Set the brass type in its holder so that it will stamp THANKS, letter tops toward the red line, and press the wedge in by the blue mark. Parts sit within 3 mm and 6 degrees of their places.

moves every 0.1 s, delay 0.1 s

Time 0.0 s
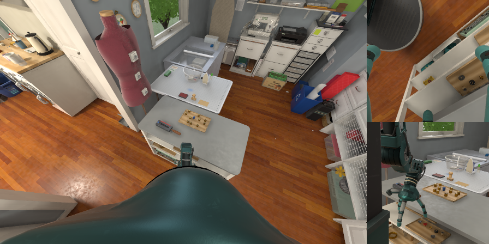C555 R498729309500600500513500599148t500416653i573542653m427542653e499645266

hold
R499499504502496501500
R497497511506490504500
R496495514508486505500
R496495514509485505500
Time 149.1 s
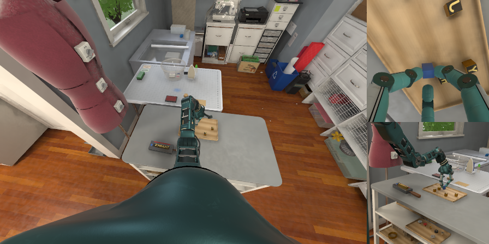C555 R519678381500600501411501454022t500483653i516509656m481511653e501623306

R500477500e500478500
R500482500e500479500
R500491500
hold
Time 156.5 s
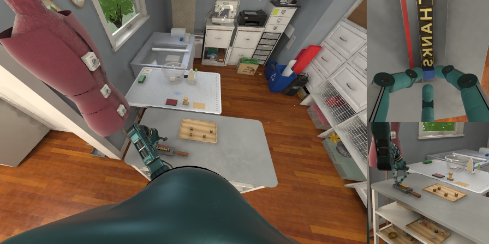C555 R447689338496600491431491428022t500484653i517510656m481511653e476638278

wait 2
Rt500496499i503502500
Ri504502500
Rt500496499i504502500
Rt500495500i502501500
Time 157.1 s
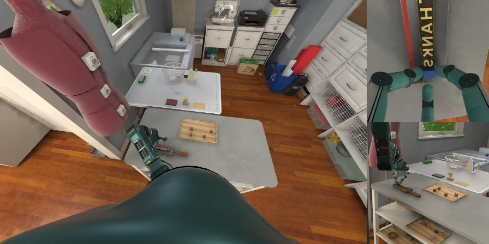C555 R447689338496600491431490428025t500481652i519511656m481511653e476638278

Rt500494501i503502500
Ri503502499
hold
Ri503502499
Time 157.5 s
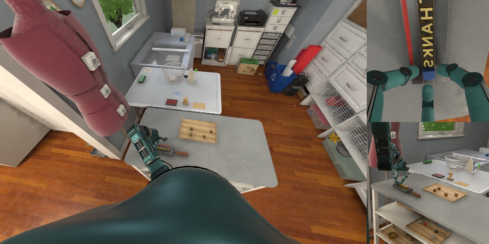C555 R447689338496600491431491428032t500475652i522513656m481511653e476638278

Ri502501499
Ri501500499
Ri499500499
Ri499499499
Ri498499499
R500497500i499499499
R499495500
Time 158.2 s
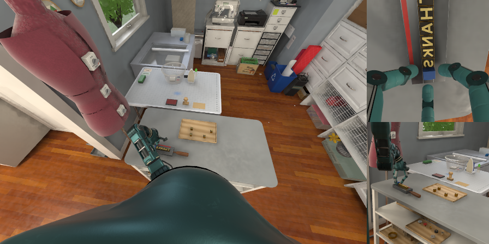C555 R447689338496600491431490428033t500474653i523513654m481511653e476638278

R499493500
R500493499
R502493499501500500500
R503494498502500499500
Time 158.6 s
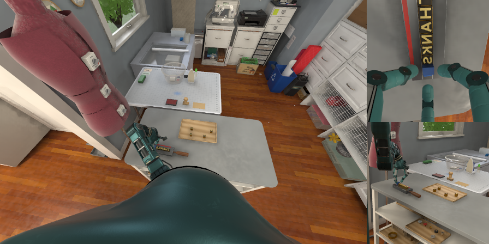C555 R446687338495600491431491428033t500474653i522513653m481511653e476638278

R504496497504499498500
R504498497505498498500
R504499498504497498500
R504498499504498498500
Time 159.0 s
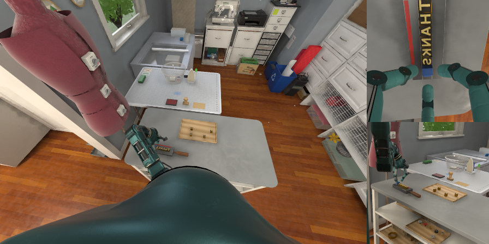C555 R448685337498600497432496427033t500474653i522513653m481511653e477639275

R503499499
R501500499501500499500
hold
hold
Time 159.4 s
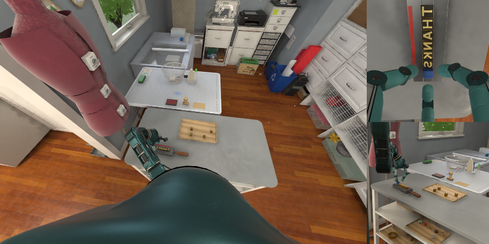C555 R449684337500600501433500425033t500474653i522513653m481511653e478640273

Rt500503500i496498500m503498500
Rt500505500i495497500m505497500
Rt500505500i495497500
Rt500505500i494497499m505497500
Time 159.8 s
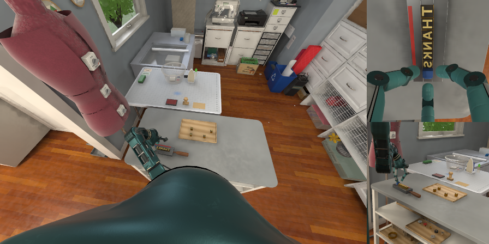C555 R449684337500600501433500425025t500478653i519511653m484509653e478640273

Rt500505500i494497499m505497500
Rt500505500i495497500m505497500
Rt500505500i496498500m505497500
Rt500505500i496497500m505497500
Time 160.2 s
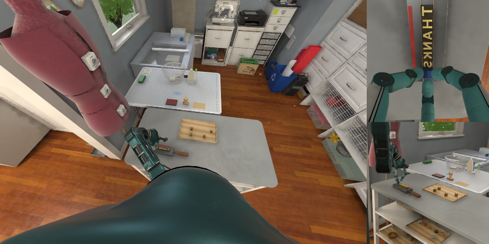C555 R449684337500600501433500425012t500484653i513507653m490506653e478640273

Rt500505500i495497500m505497500
Rt500505500i495497500m505497500
Rt500505500i495497500m503498499
Rt500505500i495497499
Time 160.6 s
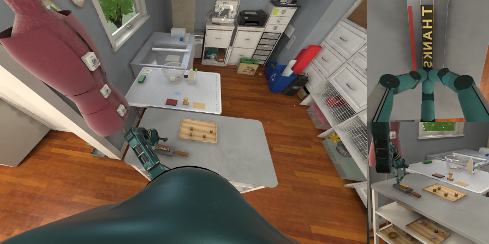C555 R449684337500600501433500425002t500490653i508505653m494503654e478640273

Rt500504498i494497497m506497496
Rt500513493i483490489m517490489
Rt500522486i472484478m528484478
Rt500528480i466480468m535480467
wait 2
R500501500
R500502500
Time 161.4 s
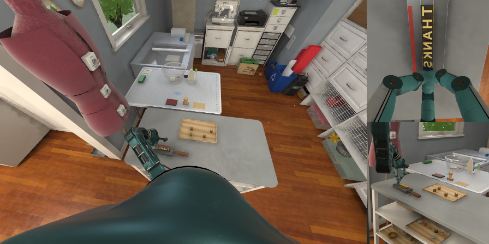C555 R449684337500600501433500425000t500494652i505503652m495503653e478640273

R500503500
R500503500
R500502500
R501502500
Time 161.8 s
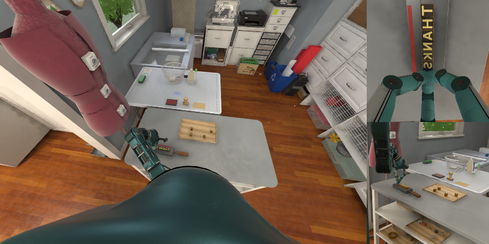C555 R449685337500600500433500425000t500494652i505503652m495503653e478640273

R500503500
hold
R500502500
hold
hold
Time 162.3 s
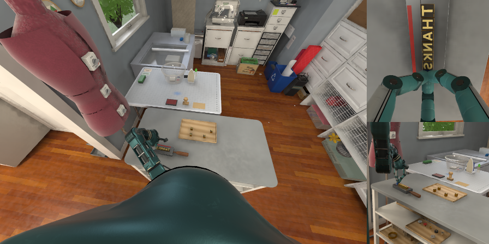C555 R449686337500600501433500425000t500494652i505503652m495503653e478640273

R500503500
R500504500
R500505500
R500506500
R500507500
R500508500
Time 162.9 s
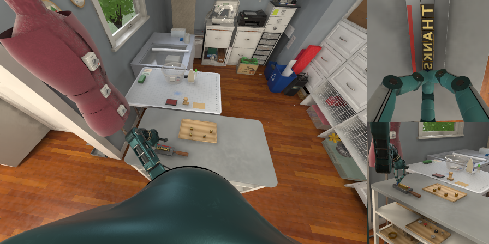C554 R449686337500600501434501425000t500494652i505503652m495503652e478640273

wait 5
R500509500
R500510500
R500511500
R500512500
hold
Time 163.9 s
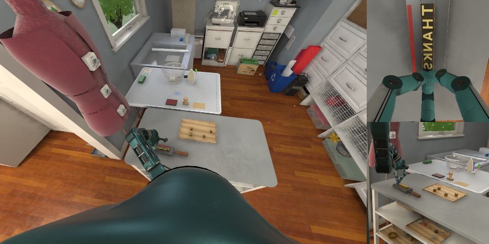C554 R449686338500600501434501425000t500494652i505503652m495503652e478640274

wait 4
R500510500
R500507500
R500505500
R500502500
R499499500
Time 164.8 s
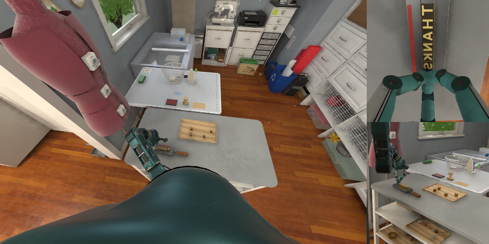C554 R449686337500600501434500425000t500494652i505503652m495503652e478640273

R498496500
hold
hold
hold
